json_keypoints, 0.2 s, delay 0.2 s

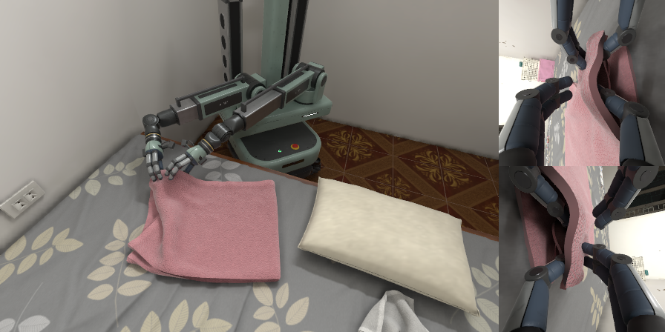R 386 -681 77, 94 -12 -31, 28 -23 93, 3, tips 0 -14 147, 12 6 147, -12 6 148. L 414 -629 87, 32 -89 -32, -31 22 -92, 27, tips 0 23 146, 12 -21 146, -12 -21 147. Camera 1068 -612 775, -63 28 -73, 39 92 1
{"right": {"points": [272.7, -667.0, 113.6, 382.8, -678.2, 65.8, 389.2, -683.6, 87.5], "thumb": [0.0, -14.1, 147.1], "index": [11.5, 6.1, 147.4], "middle": [-11.5, 6.5, 148.1]}, "left": {"points": [375.1, -522.3, 125.2, 406.2, -624.1, 65.1, 420.9, -634.5, 108.7], "thumb": [0.0, 23.0, 145.7], "index": [11.5, -21.2, 146.5], "middle": [-11.5, -21.4, 146.6]}}

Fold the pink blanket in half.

{"right": {"points": [272.3, -668.2, 113.6, 383.4, -677.5, 68.3, 388.0, -686.1, 85.7], "thumb": [0.0, 1.6, 140.4], "index": [11.5, -3.2, 143.4], "middle": [-11.5, -4.5, 143.3]}, "left": {"points": [378.9, -520.5, 126.9, 406.8, -624.0, 68.2, 427.9, -631.0, 109.1], "thumb": [0.0, 22.5, 145.7], "index": [11.5, -21.8, 146.4], "middle": [-11.5, -22.0, 146.6]}}
